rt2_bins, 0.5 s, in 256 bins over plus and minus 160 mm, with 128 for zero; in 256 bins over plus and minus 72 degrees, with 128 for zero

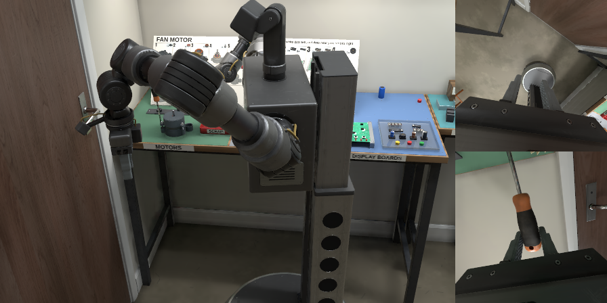R 475 -516 185, 99 -3 -12, 3 100 1, 33. L 429 279 303, 0 0 -100, 13 -99 0, 39. Base. Camera 165 1321 962, 2 -86 -51, -100 1 -4

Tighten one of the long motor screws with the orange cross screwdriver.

0 128 129 125 128 128 129 186 128 128 128 128 128 128 164 128 128 128
